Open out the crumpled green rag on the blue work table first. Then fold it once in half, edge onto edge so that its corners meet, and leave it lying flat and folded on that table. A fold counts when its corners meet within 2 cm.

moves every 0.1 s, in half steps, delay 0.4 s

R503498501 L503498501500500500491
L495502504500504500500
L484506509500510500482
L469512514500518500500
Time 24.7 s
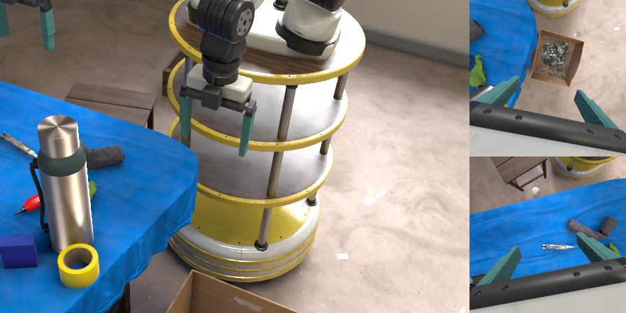C540 R393672539500600500593500464110e448561594 L504675462500600500593500464110e547570531

L453516519500528500491
L442520522500534500500
L438520523500536500491
L438522523501536502500
L438522523499536503492
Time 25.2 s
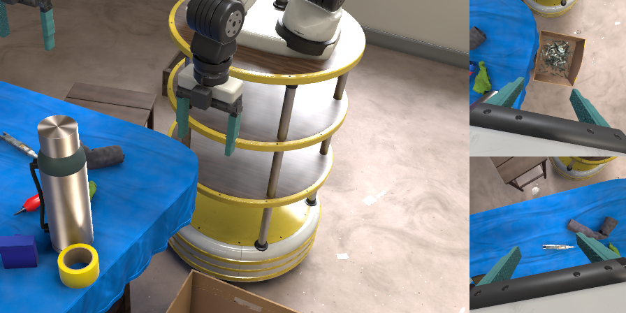C540 R393672539500600500593500464110e448561594 L497678465500600500588500452083e544572530

L438522523498536501500
L438522523500536500491
L438522523500536500500
L440520523501536502491
L438520523501536502500
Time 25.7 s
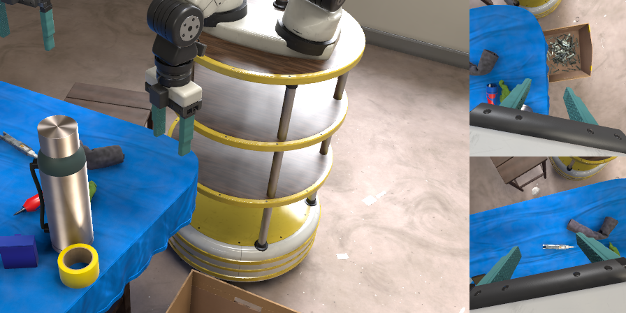C540 R393672539500600500593500464110e448561594 L479684471500600500566500425066e535578528

L440522523498536501491
L438522523498536501500
L438520523501536502491
L440522523501536502500
L440522523498536501494
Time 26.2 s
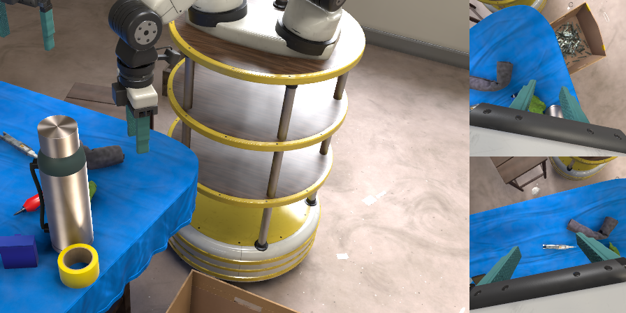C540 R393672539500600500593500464110e448561594 L462690477500600500536500407039e525586526

L440522523498536501500
L440520523501536502500
L451516517501528502500
L465512515498520501500
L481506508498512501500
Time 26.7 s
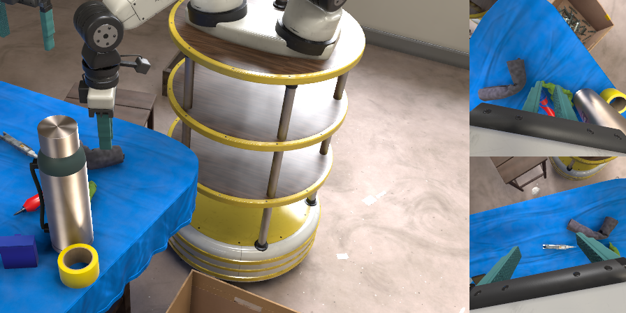C540 R393672539500600500593500464110e448561594 L444697483500600500502500400024e514597527

hold
hold
hold
hold
L503498503
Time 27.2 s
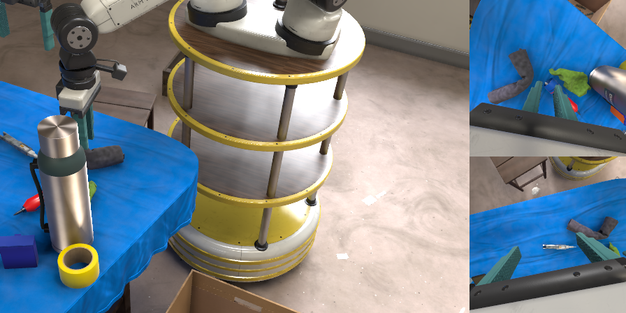C540 R393672539500600500593500464110e448561594 L435700485500600500485500401024e508604528

L505496503
L505496503
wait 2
L503500501
L504512501500506500500
L508526500500514500500
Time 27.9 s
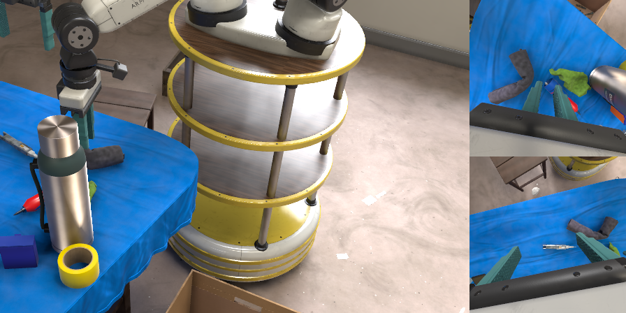C540 R393672539500600500593500464110e448561594 L436700486500600500485500401024e509603528

L511544496500524500500
L515560495500532500500
L515570493501532502500
L513570496501530502500
L510568497500522500500
L506566500498510501500
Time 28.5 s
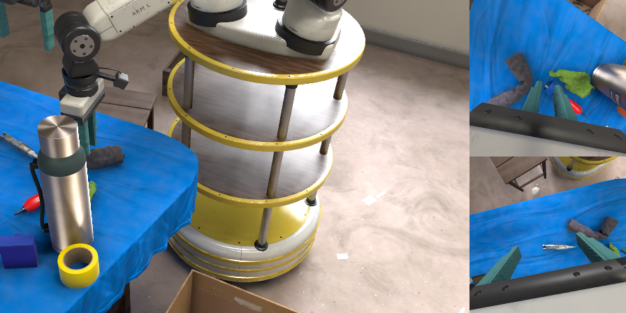C540 R393672539500600500593500464110e448561594 L437707485500600500472500404024e509608525

L504554501498504501500
L503536501
L503518501
L503506501
hold
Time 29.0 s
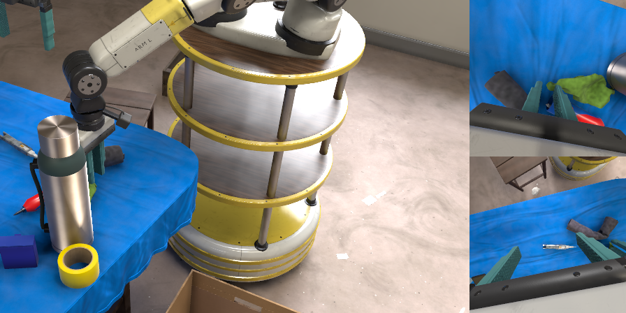C540 R393672539500600500593500464110e448561594 L439728484500600500453500412024e508618522

L503502501500500500476
hold
hold
hold
L504502505
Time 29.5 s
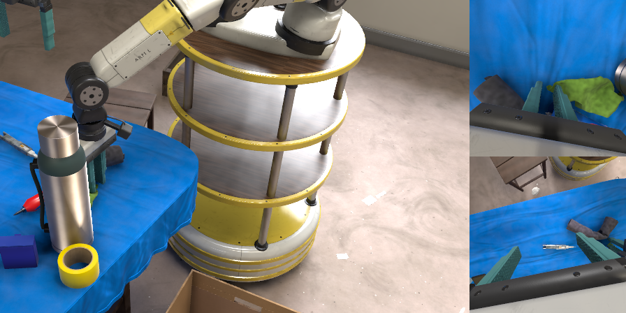C540 R393672539500600500593500464110e448561594 L439730484500600500453500412024e507620522

hold
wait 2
L503494503
L503482503
L503462503
L503446503
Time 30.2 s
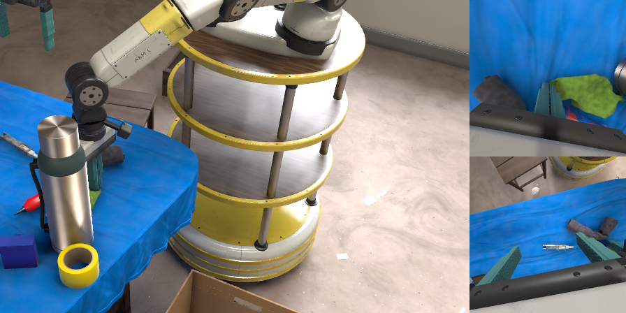C540 R393672539500600500593500464110e448561594 L439730484500600500453500412000e507619522

L503440501
L503442501
L503456501
L503470501
L503486501
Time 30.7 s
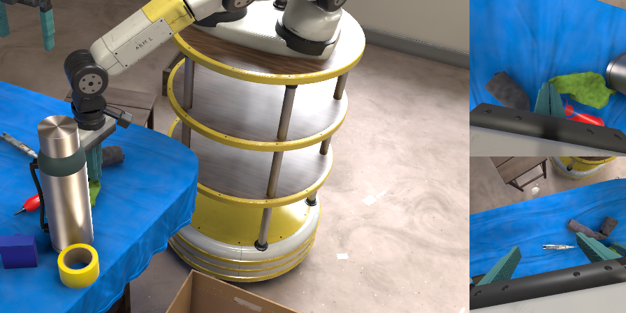C540 R393672539500600500593500464110e448561594 L439718484500600500453500412000e509613523

hold
L503498501
hold
L503494501500498500500
L503478503500494500500
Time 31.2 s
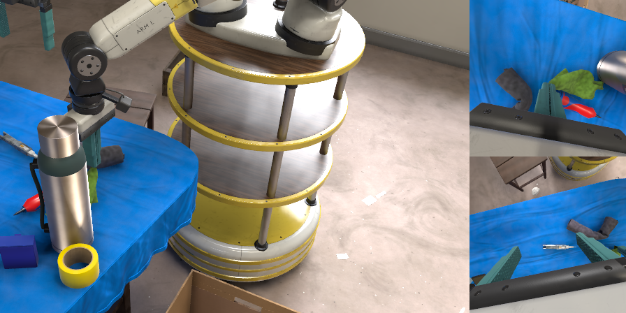C540 R393672539500600500593500464110e448561594 L439713484500600500453500412000e510609523

L505458503500486500500
L509430503500476500500
L513408507500468500500
L518404511500464500500
L526414517500464500500
L539428524502464499500
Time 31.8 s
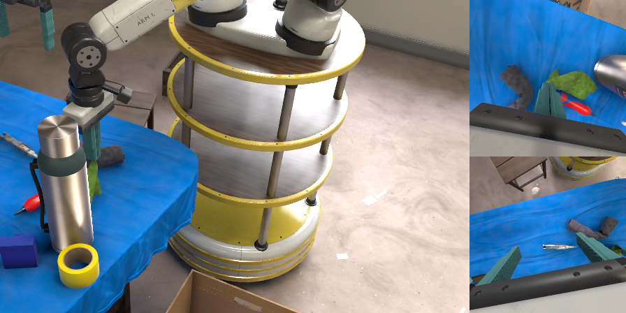C540 R393672539500600500593500464110e448561594 L440704484500600500463500407000e511603525

L549440529502462499500
L558456532500462500500e547440517
L564470537500464500500e548442519
L569484539502464499500
L572494543502462499500
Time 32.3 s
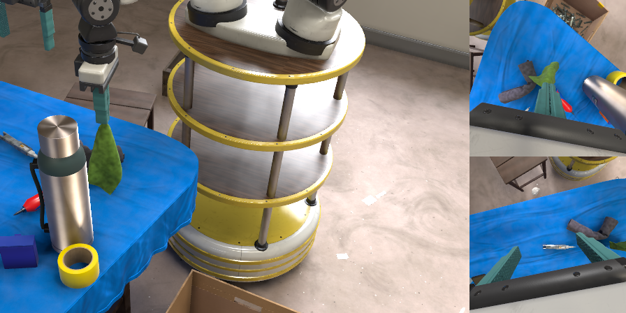C540 R393672539500600500593500464110e448561594 L449681490500600500501500400000e520585531

L576500543500462500500
L577500545500464500500
L577508545502466499500
L572516545502468499500
L561520534502476499500
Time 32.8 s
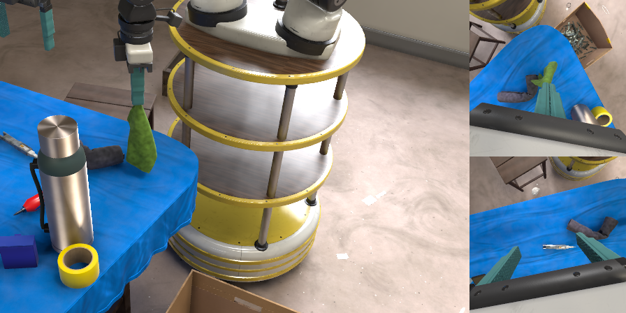C540 R393672539500600500593500464110e448561594 L468679501499600500536500407000e534568540

L543516524500486500500
L523510514499492498500
L508502506
hold
hold
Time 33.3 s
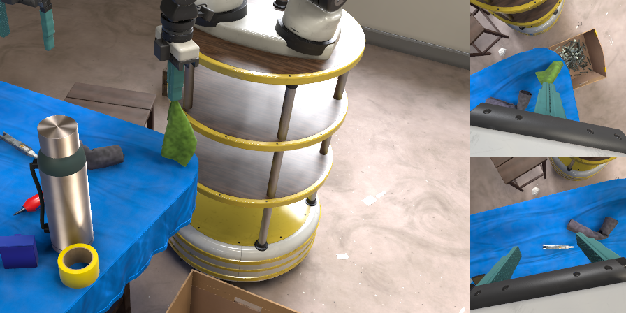C540 R393672539500600500593500464110e448561594 L484683510499600500556500417000e542560547

hold
hold
hold
hold
hold
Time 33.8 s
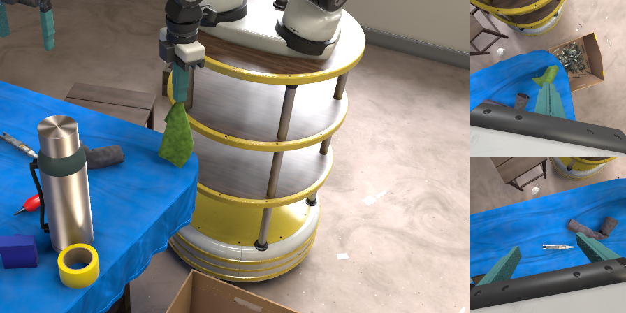C540 R393672539500600500593500464110e448561594 L484684510500600500556500417000e542560547

hold
hold
hold
hold
hold
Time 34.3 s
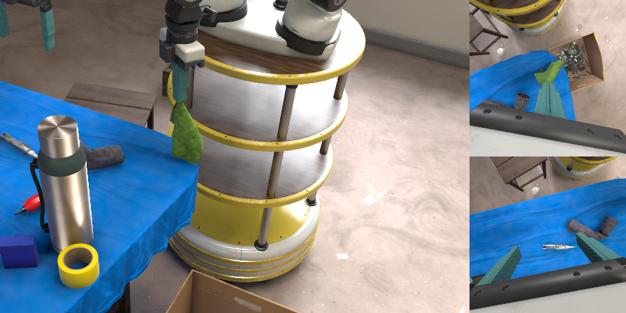C540 R393672539500600500593500464110e448561594 L484684510500600500556500417000e542560547

hold
hold
hold
hold
hold
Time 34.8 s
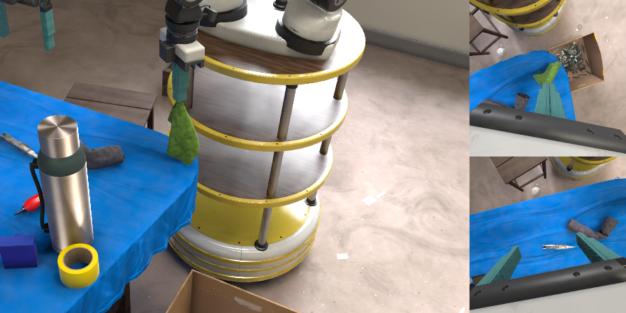C540 R393672539500600500593500464110e448561594 L484684510500600500556500417000e542560547

hold
hold
hold
hold
hold
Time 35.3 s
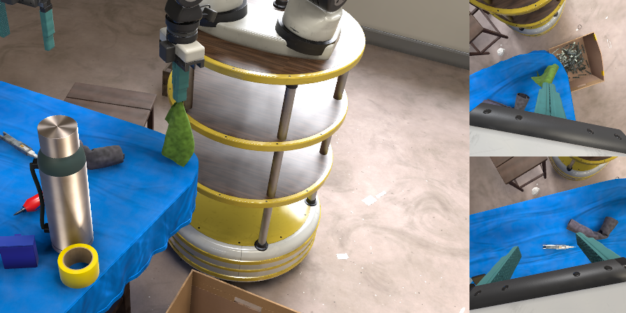C540 R393672539500600500593500464110e448561594 L484684510500600500556500417000e542560547

hold
hold
hold
hold
hold
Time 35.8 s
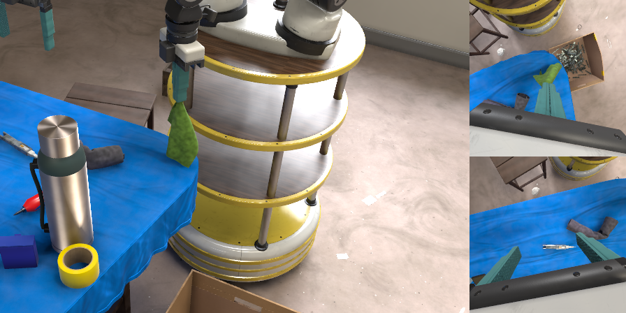C540 R393672539500600500593500464110e448561594 L484684510500600500556500417000e542560547

hold
hold
hold
hold
hold
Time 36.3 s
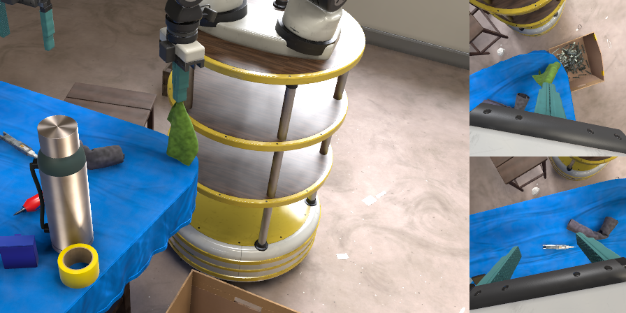C540 R393672539500600500593500464110e448561594 L484684510500600500556500417000e542560547

hold
hold
hold
hold
hold
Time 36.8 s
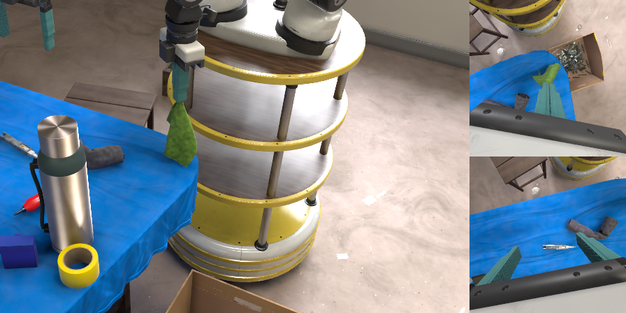C540 R393672539500600500593500464110e448561594 L484684510500600500556500417000e542560547

hold
hold
hold
hold
hold
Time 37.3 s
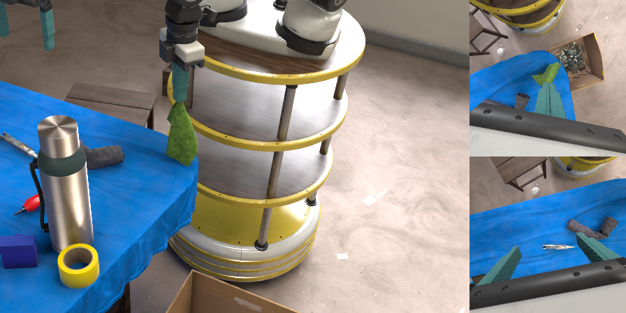C540 R393672539500600500593500464110e448561594 L484684510500600500556500417000e542560547

hold
hold
hold
hold
hold
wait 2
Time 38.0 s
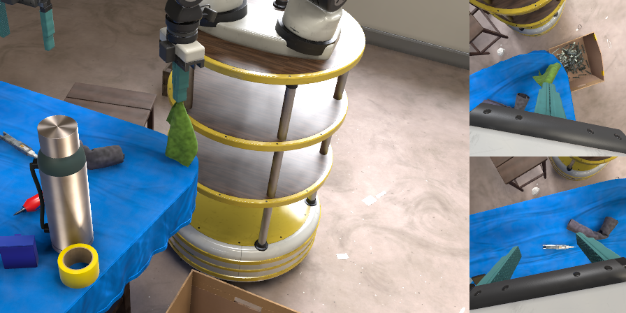C540 R393672539500600500593500464110e448561594 L484684510500600500556500417000e542560547

L496512495
L491528486
L483546474
L475558466
L470564459
L467564454
L466564452
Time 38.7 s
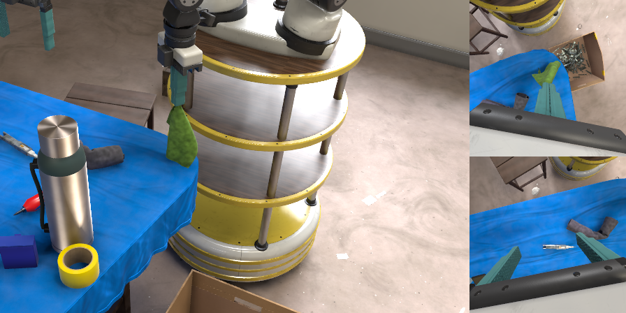C540 R393672539500600500593500464110e448561594 L481690507500600500556500417000e538564543

L465564454
L464562452
L464560451
L464558451499500503500
L464556452
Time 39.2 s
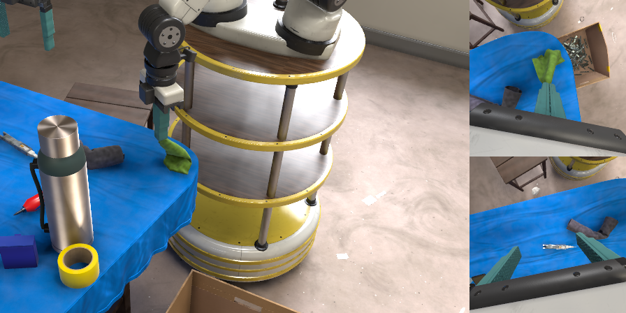C540 R393672539500600500593500464110e448561594 L472708494501600501556500417000e526580531

L469548455
L474538462
L482526474
L490514487
L496504493
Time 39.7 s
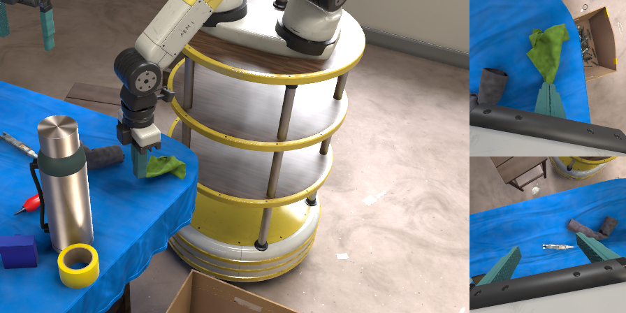C540 R393672539500600500593500464110e448561594 L462724481500600501556500417000e517600522

hold
hold
hold
L503498501500500500524
hold
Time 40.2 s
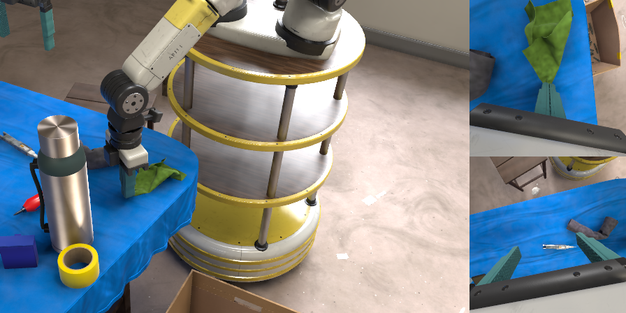C540 R393672539500600500593500464110e448561594 L459728477500600500556500417000e515607520

hold
hold
hold
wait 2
L501488502
L500474500500502500500
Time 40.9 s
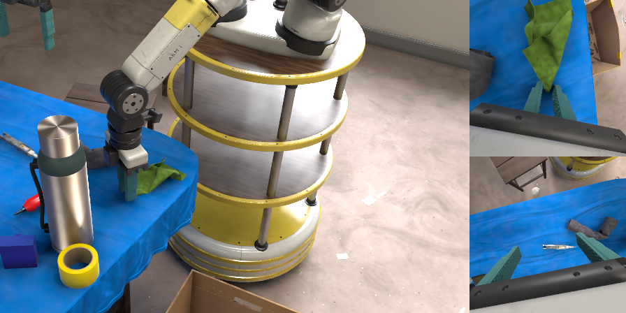C540 R393672539500600500593500464110e448561594 L459728477500600500556500417024e515607520

L502460506500506500500
L507450515500512500500
L511448528500522500500
L516454539500530500503
L518458545500534500500
L519458548500536500500
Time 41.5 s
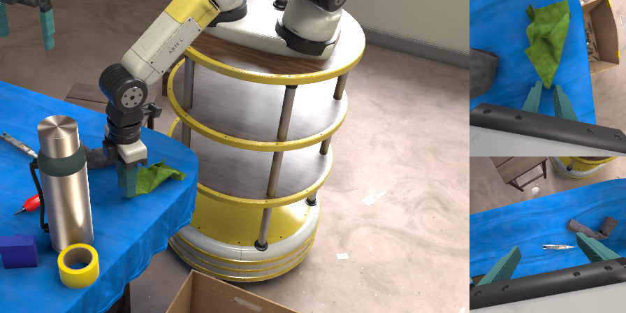C540 R393672539500600500593500464110e448561594 L459720478500600500552500415024e517601522

L519458548500536500500
L519460547502534499500
L519460547502534499500
L519458548500536500500
L519460547500534500500
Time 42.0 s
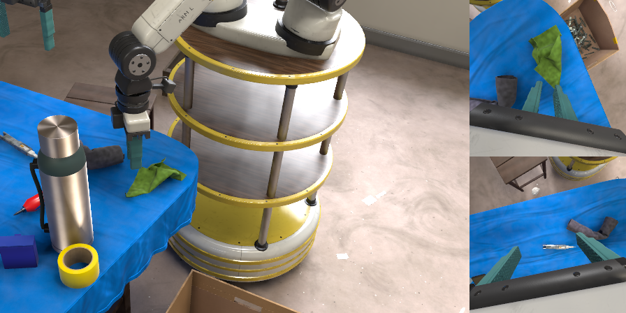C540 R393672539500600500593500464110e448561594 L463708490499600499523500403027e524587527

L518462545502532499500
L515470535502526499500
L512478526500518500500
L507488515500510500500
L504494505
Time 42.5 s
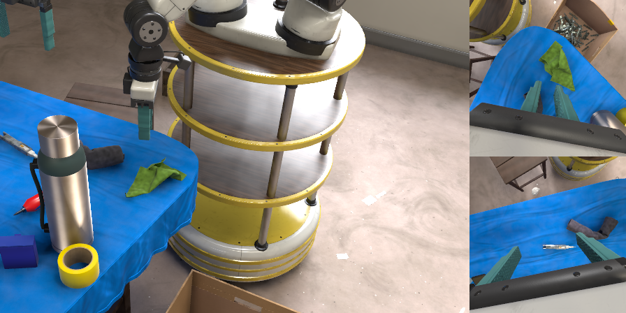C540 R393672539500600500593500464110e448561594 L467698502500600500490500400027e531576532

hold
hold
L510516499500506500500
L522536497500514500500
L534560494500524500500
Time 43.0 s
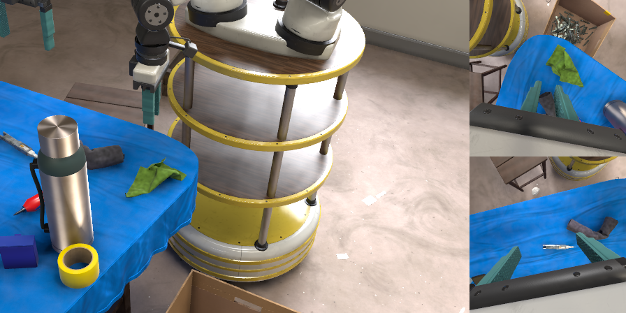C540 R393672539500600500593500464110e448561594 L469695506500600500481500402027e534573534

L543580491500532500500
L543590491500532500500
L539588492500528500500
L524578497500518500500
L513568500498508501500
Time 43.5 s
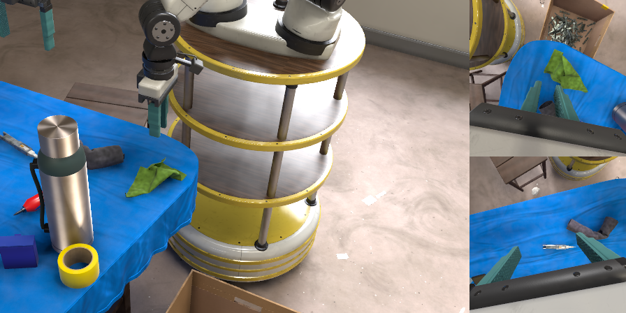C540 R393672539500600500593500464110e448561594 L475708504500600500465500406027e534578528

L501548502
L497530503
L499516503
hold
L501502502500500500473
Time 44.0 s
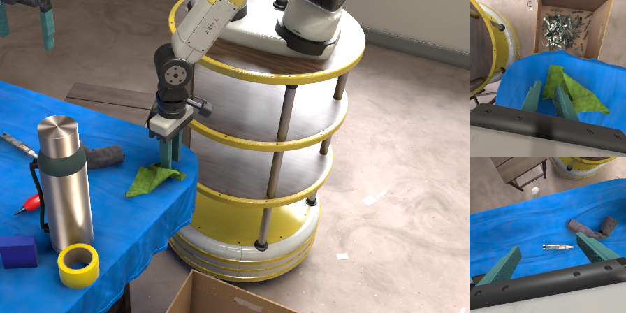C540 R393672539500600500593500464110e448561594 L480728503500600500451500413027e530589522

hold
hold
hold
hold
hold
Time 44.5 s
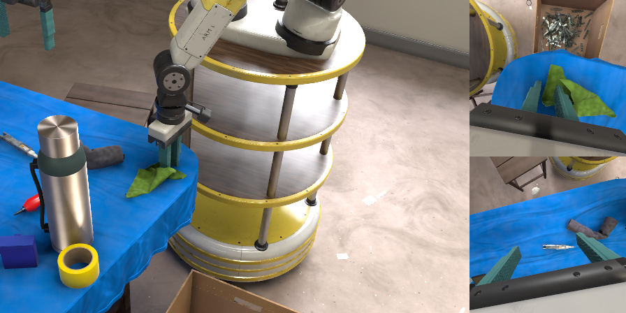C540 R393672539500600500593500464110e448561594 L480730503500600500452500412026e528590521

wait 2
L501484497
L496462489
L488434474
L482416464
L475412453
L470416444
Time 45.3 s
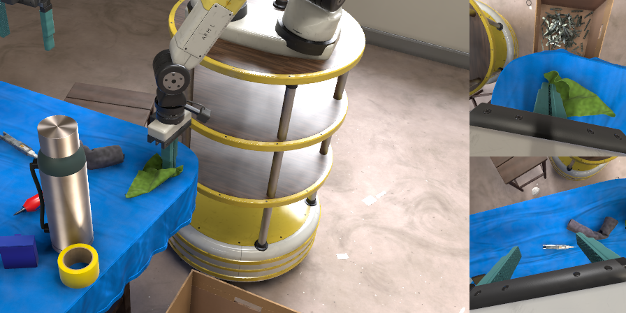C540 R393672539500600500593500464110e448561594 L479728502500600500451500413002e530589522

L468420437
L467422433501498502500
L466428431501490502500
L467436433500484500500
L471454448500482500500
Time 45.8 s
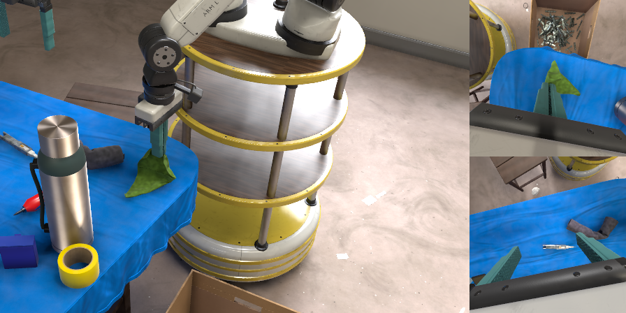C540 R393672539500600500593500464110e448561594 L472706490500600500452500413002e535585522

L482470464498484501500
L492484481498490501500
hold
hold
hold
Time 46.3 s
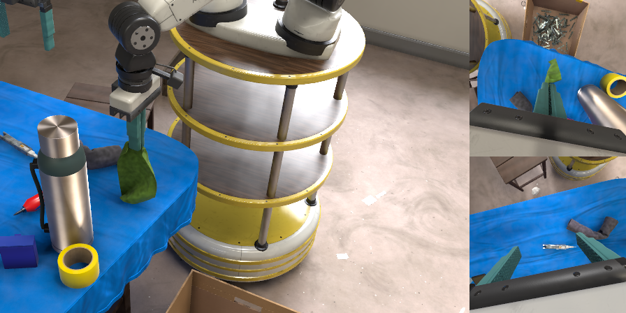C540 R393672539500600500593500464110e448561594 L463689472500600501463501407002e531590520

hold
hold
hold
hold
hold
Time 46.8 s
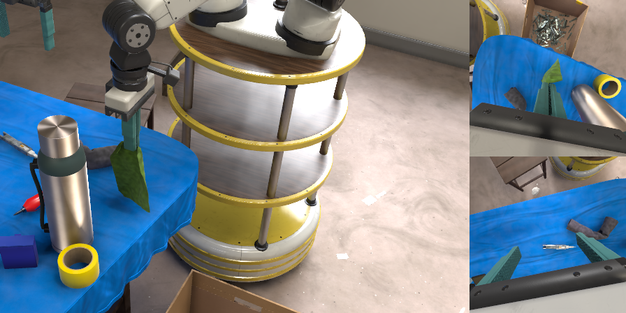C540 R393672539500600500593500464110e448561594 L463688471500600500465500406002e530590520

hold
hold
hold
hold
hold
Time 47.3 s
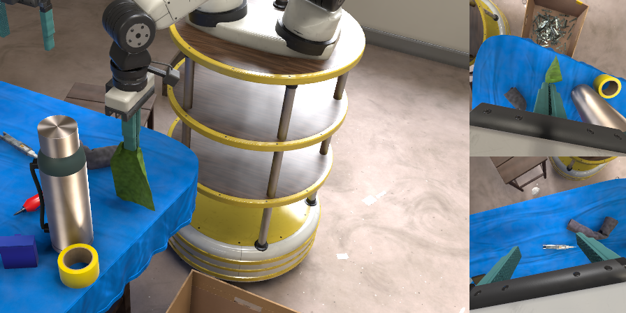C540 R393672539500600500593500464110e448561594 L463688471500600500465500406002e530590520

hold
hold
hold
hold
hold
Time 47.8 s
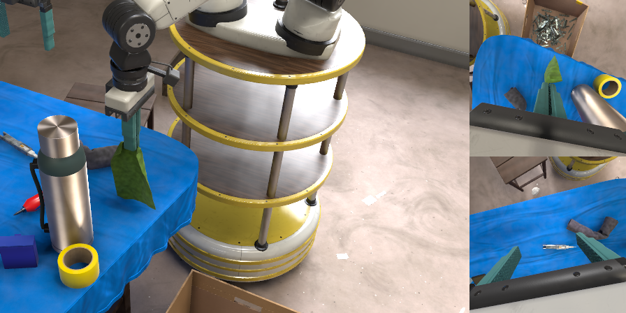C540 R393672539500600500593500464110e448561594 L463688471500600500465500407002e530590520

hold
hold
hold
hold
hold
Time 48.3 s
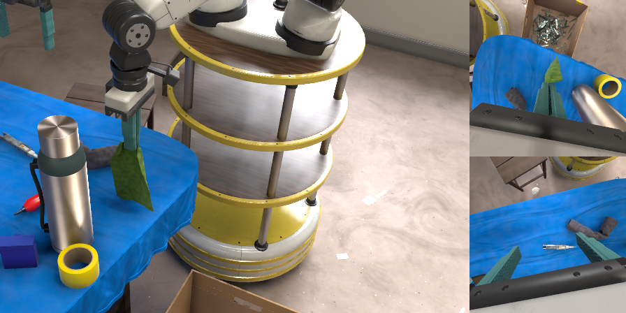C540 R393672539500600500593500464110e448561594 L463688471500600500465500406002e530590520

L507508510502500499500
L511518522506500498500
L516532539510500497500
L522544552511500495500
L527554559513500494500
L526558563515500495500e505520484
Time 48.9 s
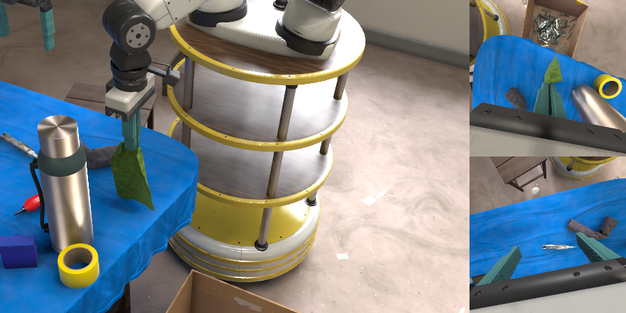C540 R393672539500600500593500464110e448561594 L463691473500600502464502407002e531591520

L527560567515500495500e505522484
L528558569515500495500
L528554569513500496500
L528550569511500496500
L528548569510500497500
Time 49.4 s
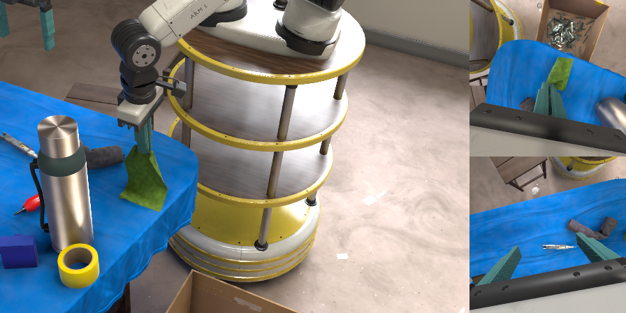C540 R393672539500600500593500464110e448561594 L469704488505599513465514408002e532593518

L526546565508500498500
L522544552506500498500
L516540537506500498500
L511530522
L507520510
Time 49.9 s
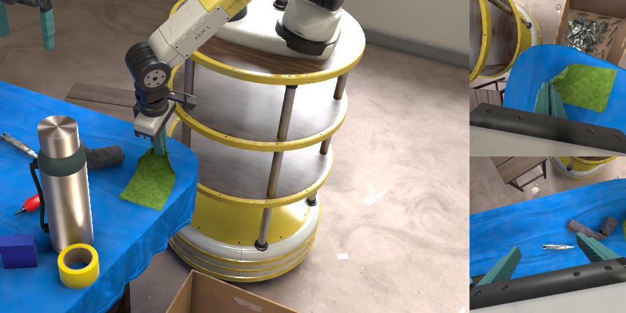C540 R393672539500600500593500464110e448561594 L476719506509597524465525410002e532595516

hold
hold
hold
L501500502498500501514
hold
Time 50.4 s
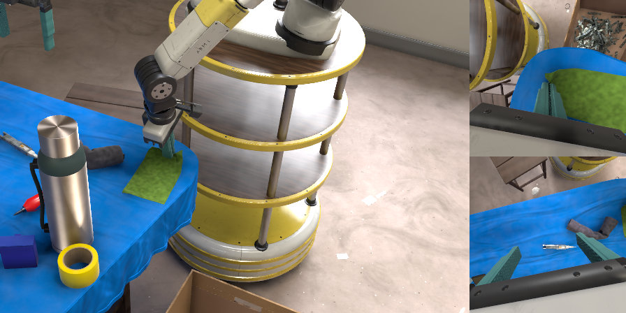C540 R393672539500600500593500464110e448561594 L479728513510596527466528410002e531599515

L503498501
hold
hold
L503490501
L503478503500500500505
